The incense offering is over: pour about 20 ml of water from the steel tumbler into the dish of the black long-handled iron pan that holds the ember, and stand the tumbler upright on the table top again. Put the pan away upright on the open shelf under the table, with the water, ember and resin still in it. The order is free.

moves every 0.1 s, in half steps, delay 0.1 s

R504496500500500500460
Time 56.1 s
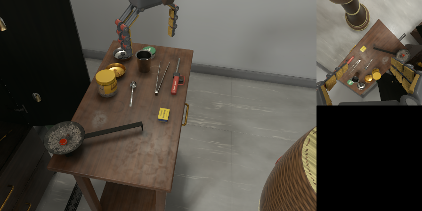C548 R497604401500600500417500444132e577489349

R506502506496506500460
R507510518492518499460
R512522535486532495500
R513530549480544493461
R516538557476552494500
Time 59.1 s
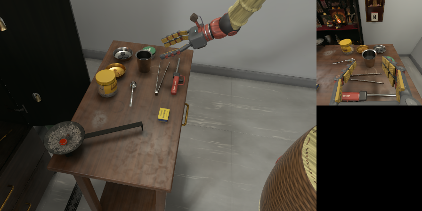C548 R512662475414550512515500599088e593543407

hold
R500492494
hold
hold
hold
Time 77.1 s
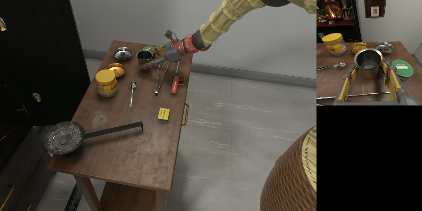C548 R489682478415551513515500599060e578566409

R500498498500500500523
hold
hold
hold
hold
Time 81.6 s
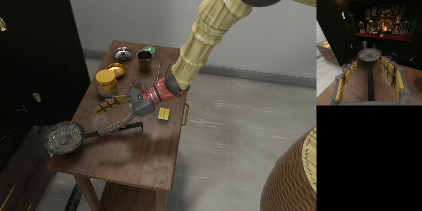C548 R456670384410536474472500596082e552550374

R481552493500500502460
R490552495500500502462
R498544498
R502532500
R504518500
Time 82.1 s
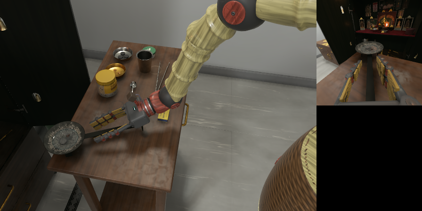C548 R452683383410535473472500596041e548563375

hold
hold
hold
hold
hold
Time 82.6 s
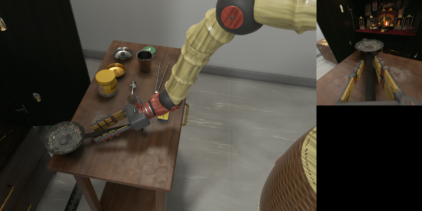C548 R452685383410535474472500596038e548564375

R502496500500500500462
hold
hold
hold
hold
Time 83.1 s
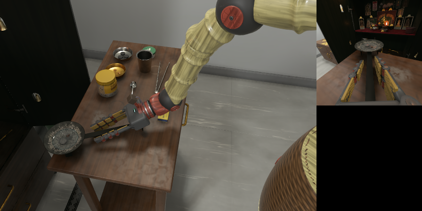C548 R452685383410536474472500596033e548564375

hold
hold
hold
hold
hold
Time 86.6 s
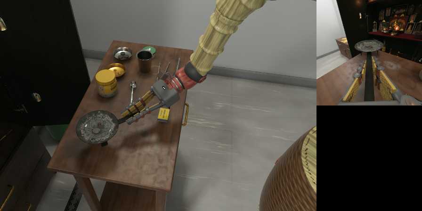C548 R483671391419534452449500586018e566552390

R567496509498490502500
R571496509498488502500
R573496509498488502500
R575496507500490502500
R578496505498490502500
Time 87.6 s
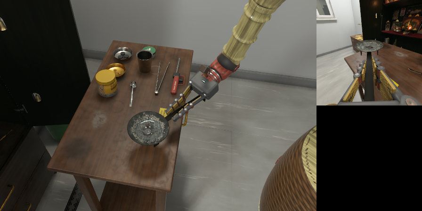C548 R522671394429535439435499576018e587550402

R590496498498490502500
R588500498498492502500
R584504496498492502500
R582510494498492500500
R578518493498494500500
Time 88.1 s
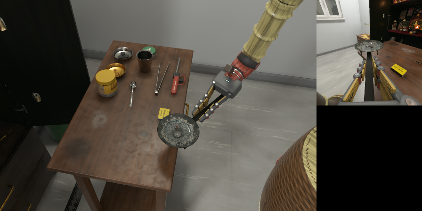C548 R545673393434534433429499570018e600550406

R572528493498494500500
R566538492498494502500
R554546492
R541552491500496500500
R525552490
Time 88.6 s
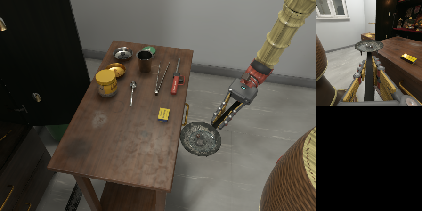C548 R560684392437534430426499567018e609560411

R515546491
R508536493
R504524496
R502510496
R500500496498500502500
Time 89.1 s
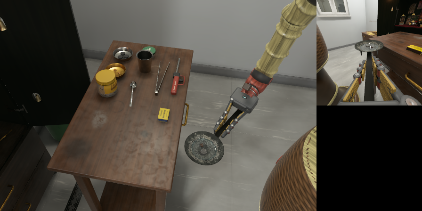C548 R563693391437535430425499567018e611568412

hold
hold
hold
hold
hold
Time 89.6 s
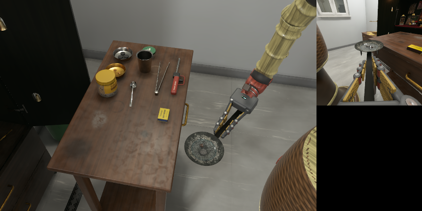C548 R563693391437534430425499567018e611568413

R498496496
hold
hold
hold
R500500498
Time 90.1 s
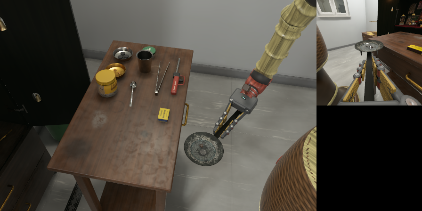C548 R562693391437534430425499567018e610568412

R500510498e498518502
R500526498e496534504
R502538496e498546504
R502540496e498548502
R500536498e498544502
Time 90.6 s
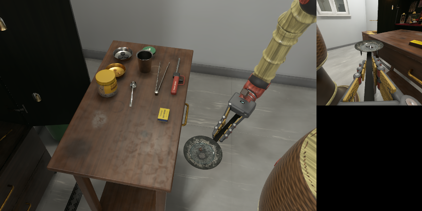C548 R562701391437534430425499567018e610576413

R500532500e496540502
R500528498e498538500
R500528498e498538500
R500528498e498538500
R500530498e498540502
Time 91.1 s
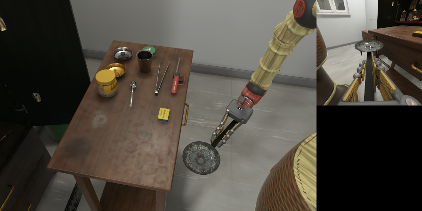C548 R562710391437534430425499567018e610585413

R500528498e498536500
R500524498e498534500
R500524498e498532502
R502520498e498530502
R500516498e498524500
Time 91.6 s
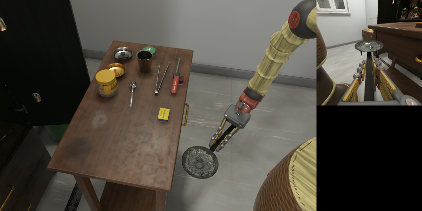C548 R562718391437534430425499566018e610593413

hold
Re498508500
hold
hold
hold
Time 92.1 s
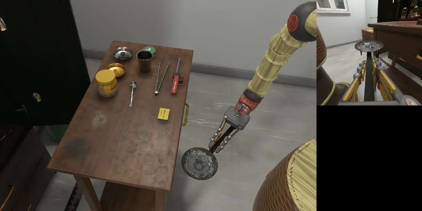C548 R562719391437534430425499567018e610594413

R502498498
R502506498e498516502
R500522498e498530502
R500538496e496546502
R500546496e498556502
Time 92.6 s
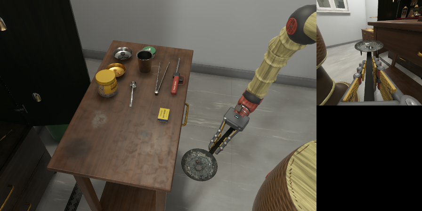C548 R562724391437534430425499566018e610599413

R500544498e498554500
R500542498e498550500
R500538498e498546502
R500536498e498544502
R500532498e498542502
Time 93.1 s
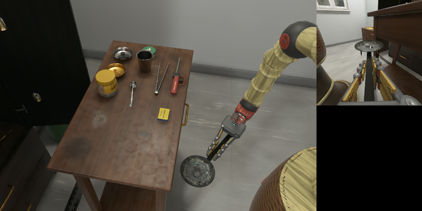C548 R562736391437534430425499567018e610611413

R500528498e498536500
R500524498e500534500
R502526498e500534500
R502524498e500534500
R500514498e500524500
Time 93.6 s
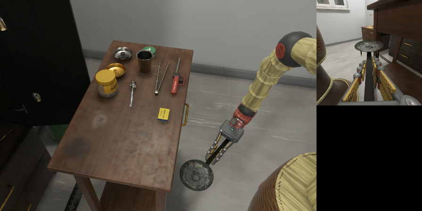C548 R563744391437534430425499567018e610619413

hold
hold
hold
hold
R500500500
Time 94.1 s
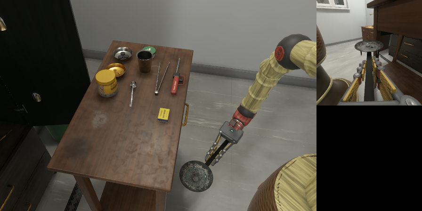C548 R562744391437534430425499567018e610620412

R500506500e498516502
R500520498e498528502
R500536498e498542502
R500546498e498554502
R500544498e498554500
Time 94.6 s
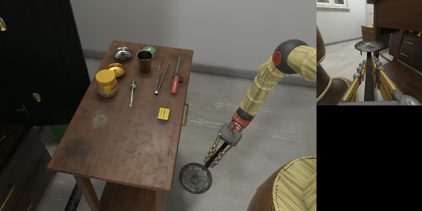C548 R562752391437534430425499567018e610628413

R502542498e498550500
R502538498e498546500
R500536498e498544502
R500534498e498542500
R500534498e498542500
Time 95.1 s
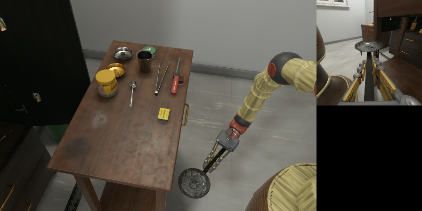C548 R562763391437534430425499567018e610639413

R500532498e498540500
R500528498e500538500
R500522498e500532500
Re500520500
R500500500e500508500
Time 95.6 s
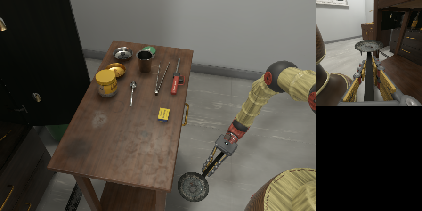C548 R562770391437534430425499567018e610646412

Re500506500
hold
hold
R492502503
R482508507498502500500
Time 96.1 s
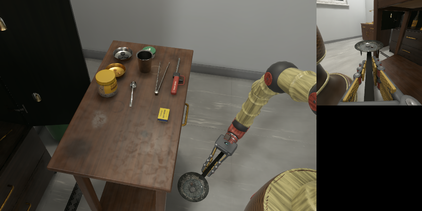C548 R562771391437534430425499567018e610646412

R471514514
R463520519498504500500
R451528523500504502500
R441532524500506502500
R434536529500508500500
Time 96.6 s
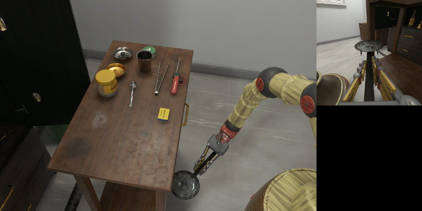C548 R551778397435534432427500569018e603655413

R430540527498508500500
R428540527500508500500
R428540525500508502500
R427538521500510502500
R429538517500510502500
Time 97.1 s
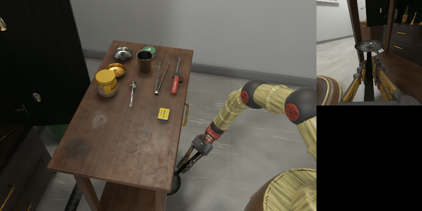C548 R532789404431534436432501573018e592669411

R433536515500512500500
R435534512500512500500
R436532506500512502500
R440530504500512502500
R444528498500512502500
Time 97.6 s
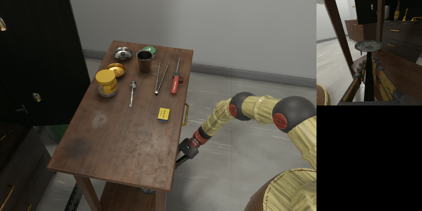C548 R515799407426535443439501579018e584680406

R446526498500512502500
R447524494500510502500
R449524491498510502500
R449522491498512502500
R449522493500512502500
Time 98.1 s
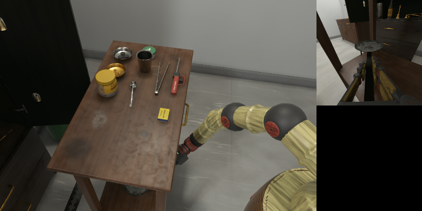C548 R500807405421534450447501585018e577689401

R451524493500512502500
R451526493500510502500
R456530495500510502500
R458530497500510502500
R468532498
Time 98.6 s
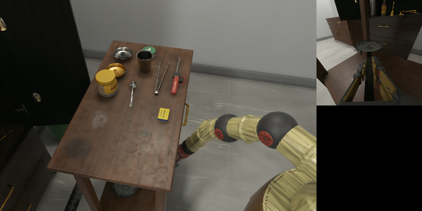C548 R488816404417535457454501589018e572698394

R476528500500506502500
R486520503
R492510503
R496502502
hold
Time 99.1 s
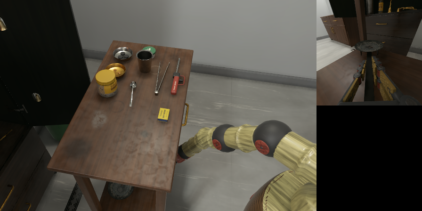C548 R483822404416535459457501590018e572706391

hold
hold
hold
hold
R504492500
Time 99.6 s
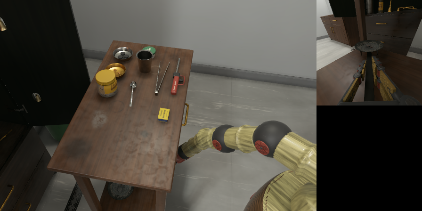C548 R483822404416535459457501590018e572706390

hold
R502492502
hold
hold
hold
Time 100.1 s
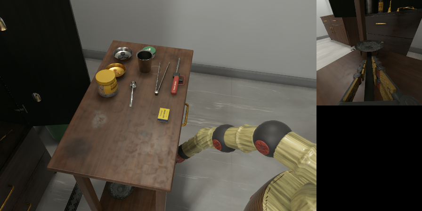C548 R483822405416535459457501590018e572706391

R502498498
R502504498
R502506498
R502506500
R502506500
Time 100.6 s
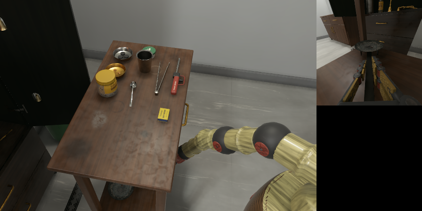C548 R483824404416535459457501590018e573709390

R502504500
R502504500500502502500
R502508498
R502494500500500502500
R502494498500500500500
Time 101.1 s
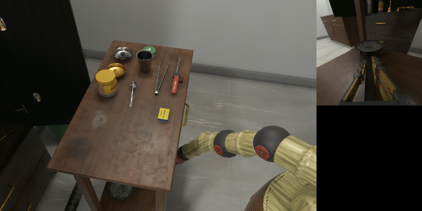C548 R483825405415534459457500590018e574712389

hold
hold
hold
hold
R502496498500500498527
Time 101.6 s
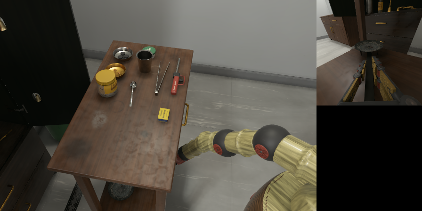C548 R483825405415534460457500590018e573711389

hold
hold
hold
hold
hold
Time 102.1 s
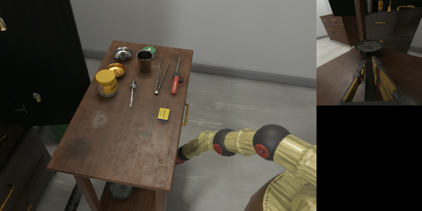C548 R483825404415535460457501590026e573711389

hold
hold
hold
hold
R502494500
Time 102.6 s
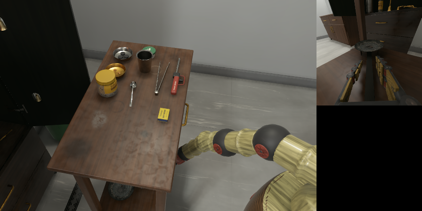C548 R483825404415535460457501590045e573711389

R506480500
R510462499502498500500
R520442499502496498500
R536432498500492498500
R564436496500488500500
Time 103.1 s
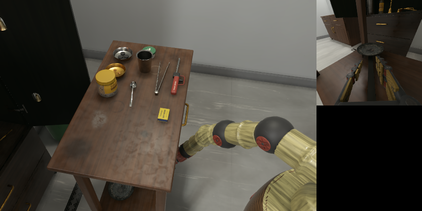C548 R488815404417536458455500590045e572697394

R588452494500484500500
R604466493498482500500
R608476495498480500500
R606480493498480500500
R598484491500482500500
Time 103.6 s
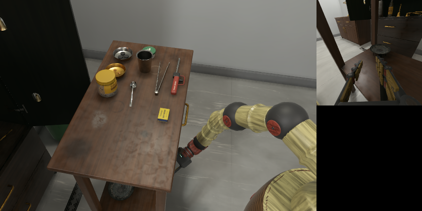C548 R513807402423536447444500583045e583685404

R580486495500484500500
R562488496498488500500
R538492495498492500500
hold
hold
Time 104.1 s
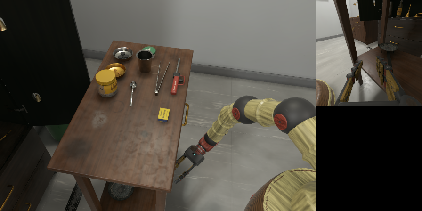C548 R526805401427536441437500578045e590683407

R500498498500498500500
hold
hold
hold
hold
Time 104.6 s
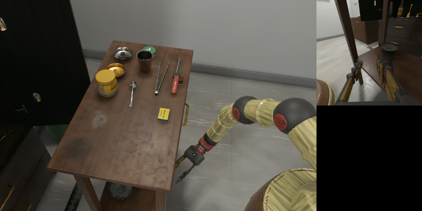C548 R526806401428536441437501577045e590683407

R500496500
hold
hold
hold
hold
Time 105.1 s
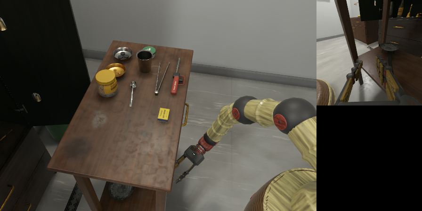C548 R526806401428536441437501577045e590683407

hold
hold
hold
hold
hold
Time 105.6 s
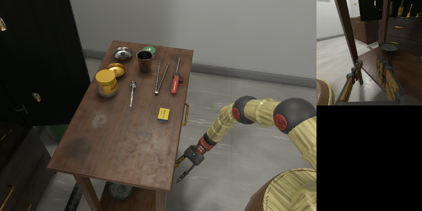C548 R526806401428536441437501577045e590683407

done
